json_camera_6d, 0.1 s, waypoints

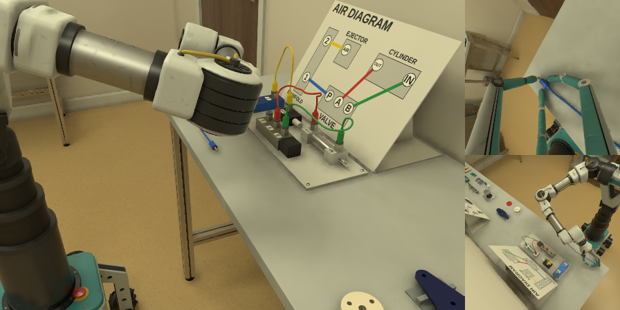R -162 -172 1191, -28 26 92, 28 94 -18, 27, tips 0 -20 200, 17 8 199, -18 9 199. Base. Camera 494, 0 -85 -52
{"arm": {"position": [-0.162, -0.172, 1.191], "rotation": [0.918, -0.209, 0.338, 0.281, 0.942, -0.182], "gripper": 0.027, "thumb": [0.000, -0.020, 0.200], "index": [0.017, 0.008, 0.199], "middle": [-0.018, 0.009, 0.199]}, "base": [0.000, 0.000, 0.000]}

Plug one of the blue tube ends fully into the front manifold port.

{"arm": {"position": [-0.162, -0.171, 1.192], "rotation": [0.917, -0.208, 0.339, 0.282, 0.942, -0.184], "gripper": 0.015, "thumb": [0.000, -0.013, 0.200], "index": [0.011, 0.007, 0.200], "middle": [-0.012, 0.007, 0.200]}, "base": [0.000, 0.000, 0.000]}
